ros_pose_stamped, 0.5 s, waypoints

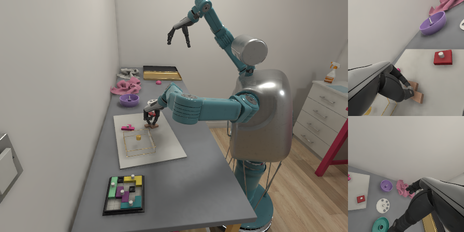R 543 16 407, 0 0 -100, 100 0 0, 96, tips 15 -12 123, 21 106 124, 4 106 125. L 560 272 36, 0 0 -100, -94 -34 0, 1, tips 15 -35 125, 16 -59 126, 6 -43 74. Camera 127 1035 584, 32 -81 -50, -91 -41 7
right_pose: {position: {x: 0.5427, y: 0.0158, z: 0.4073}, orientation: {x: 0.707, y: 0.707, z: 0.000, w: 0.000}}
right_gripper: {position: 0.0960}
right_thumb: {thumb_x: 0.0150, thumb_y: -0.0119, thumb_z: 0.1231}
right_index: {index_x: 0.0212, index_y: 0.1056, index_z: 0.1243}
right_middle: {middle_x: 0.0040, middle_y: 0.1062, middle_z: 0.1253}
left_pose: {position: {x: 0.5597, y: 0.2717, z: 0.0365}, orientation: {x: -0.819, y: 0.574, z: 0.001, w: 0.000}}
left_gripper: {position: 0.0011}
left_thumb: {thumb_x: 0.0151, thumb_y: -0.0351, thumb_z: 0.1247}
left_index: {index_x: 0.0157, index_y: -0.0591, index_z: 0.1259}
left_middle: {middle_x: 0.0063, middle_y: -0.0433, middle_z: 0.0738}

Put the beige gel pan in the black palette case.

right_pose: {position: {x: 0.5427, y: 0.0158, z: 0.4072}, orientation: {x: 0.707, y: 0.707, z: 0.000, w: 0.000}}
left_pose: {position: {x: 0.5596, y: 0.2713, z: 0.0551}, orientation: {x: -0.819, y: 0.574, z: 0.001, w: 0.000}}
left_gripper: {position: 0.0000}
left_thumb: {thumb_x: 0.0161, thumb_y: -0.0410, thumb_z: 0.1237}
left_index: {index_x: 0.0166, index_y: -0.0531, index_z: 0.1248}
left_middle: {middle_x: 0.0064, middle_y: -0.0435, middle_z: 0.0693}
